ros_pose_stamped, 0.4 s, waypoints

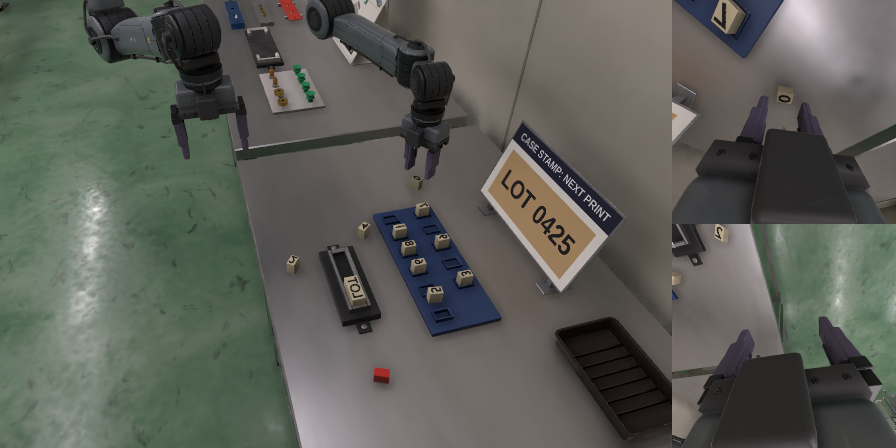R 489 -36 207, 0 0 -100, 0 -100 0, 94. L 455 395 51, 0 0 -100, -85 -53 0, 44. Base. Camera 1296 -28 712, -72 19 -67, 26 96 0
right_pose: {position: {x: 0.4890, y: -0.0364, z: 0.2069}, orientation: {x: 1.000, y: 0.000, z: 0.000, w: 0.000}}
right_gripper: {position: 0.0940}
left_pose: {position: {x: 0.4546, y: 0.3955, z: 0.0515}, orientation: {x: 0.875, y: -0.484, z: -0.002, w: 0.000}}
left_gripper: {position: 0.0440}
base: {forward: 0.0000, left: 0.0000, turn_left: 0.000}

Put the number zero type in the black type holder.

right_pose: {position: {x: 0.4890, y: -0.0364, z: 0.2068}, orientation: {x: 1.000, y: 0.000, z: 0.000, w: 0.000}}
left_pose: {position: {x: 0.4539, y: 0.3954, z: 0.0414}, orientation: {x: 0.874, y: -0.485, z: -0.001, w: 0.000}}
left_gripper: {position: 0.0400}
